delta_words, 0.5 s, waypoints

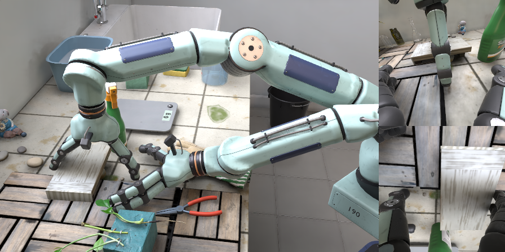R -227 653 742, -3 100 0, -99 -3 13, 152, tips 0 -88 177, 15 118 160, -15 119 160. L -159 656 726, -94 30 13, 17 9 98, 152, tips 0 117 159, 15 -115 162, -15 -115 162. Camera 694, 0 57 82, 100 0 0

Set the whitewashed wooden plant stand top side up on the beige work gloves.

R right 22 up 4 near 4 tipnear 1 tipright 2t500501500i500500499m500500501 L near 1 tipright 1t500500500i500500500m500500500
